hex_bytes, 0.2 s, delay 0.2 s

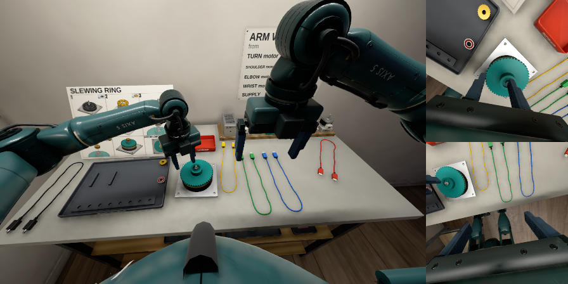R 116 227 220, 0 100 0, 100 0 6, 110. L -95 374 322, 0 100 0, 87 0 50, 47. Base. Camera 482, 0 66 75, 100 0 0

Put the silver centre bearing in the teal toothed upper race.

80080080080080080000087076981E80A81D668936800800800
